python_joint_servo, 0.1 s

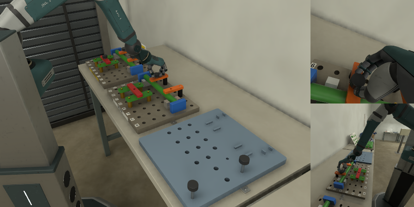R joints 55 56 101 -18 28, 437 -484 954, 30 6 -95, 23 -97 1, 21, tips 8 30 123, 25 66 125, 7 66 125. Torso joints 814. Base. Camera -732 -509 1529, 84 3 -54, 0 -100 -6
arm.servo_j([0.956, 0.975, 1.758, -0.308, 0.493])
arm.gripper.move(0.021)
arm.move_thumb(0.008, 0.030, 0.123)
arm.move_index(0.025, 0.066, 0.125)
arm.move_middle(0.007, 0.066, 0.125)
torso.move(0.814)
base.move(0.000, 0.000, 0.000)

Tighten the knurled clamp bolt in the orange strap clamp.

arm.servo_j([0.961, 0.987, 1.788, -0.395, 0.638])
arm.gripper.move(0.006)
arm.move_thumb(0.025, 0.066, 0.106)
arm.move_index(0.021, 0.048, 0.118)
arm.move_middle(0.005, 0.049, 0.117)
